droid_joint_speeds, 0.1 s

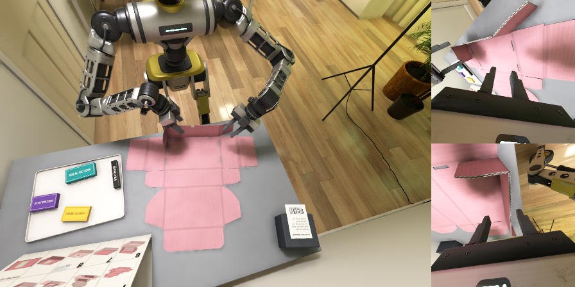R joints 30 35 -45 131 56 -93 -14, 323 -60 108, 10 41 -91, -99 14 -4, 56. L joints 45 49 -50 106 90 -74 0, 419 125 123, 0 -60 -80, 69 58 -43, 31. Torso joints 392. Base. Camera 799 -104 801, -44 20 -87, 31 95 6

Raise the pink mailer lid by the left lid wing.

[-0.18, -0.03, -0.10, 0.23, -0.39, -0.04, 0.53, 0.49, 0.04, -0.05, 0.10, -0.40, 0.24, -0.05, 0.33, 0.72, 0.000, 0.000, 0.000, 0.00]
